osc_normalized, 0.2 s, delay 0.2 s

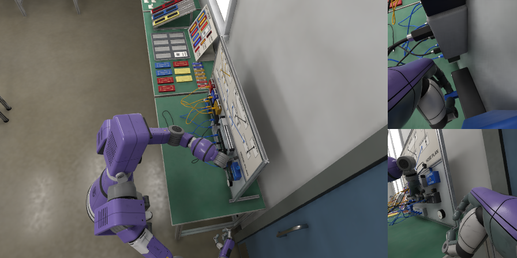R 473 -264 121, -10 86 -50, 80 37 47, 12, tips 18 28 106, 18 66 108, 6 43 74, -10 40 66. L 582 88 147, 31 -34 -89, 7 -93 37, 0, tips 15 -37 105, 19 -56 107, 7 -45 62, -10 -43 56. Base. Camera 167 -446 1576, 17 50 -85, 98 -19 8

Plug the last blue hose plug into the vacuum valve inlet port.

[0.000, 0.000, 0.000, 0.000, 0.000, 0.000, 0.75, 0.000, 0.000, 0.000, 0.000, 0.000, 0.000, 0.000, 0.000, 0.000, 0.000, 0.000, 0.000, -0.016, -0.001, 0.001, 0.000, 0.000, 0.000, 1.00, 0.000, 0.000, 0.000, 0.000, 0.000, 0.000, 0.000, 0.000, 0.000, 0.000, 0.000, 0.000, 0.000, 0.000, 0.000]
